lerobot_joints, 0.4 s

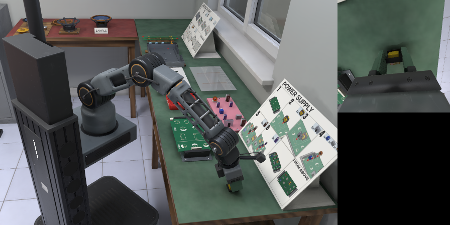R joints 84 49 73 19 44 -55, 169 -604 36, 25 -23 -94, -66 -75 0, 37. Torso joints 402. Base. Camera -571 -924 790, 64 55 -53, 67 -74 5
{"j1.pos": 83.8, "j2.pos": 49.4, "j3.pos": 73.0, "j4.pos": 19.1, "j5.pos": 44.2, "j6.pos": -55.0, "grip.pos": 39, "t1.pos": 401.7, "forward.pos": 0.0, "left.pos": 0.0, "turn_left.pos": 0.0}

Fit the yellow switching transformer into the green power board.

{"j1.pos": 82.7, "j2.pos": 42.6, "j3.pos": 78.1, "j4.pos": 18.5, "j5.pos": 45.5, "j6.pos": -53.5, "grip.pos": 0, "t1.pos": 401.7, "forward.pos": 0.1, "left.pos": 0.0, "turn_left.pos": 0.0}
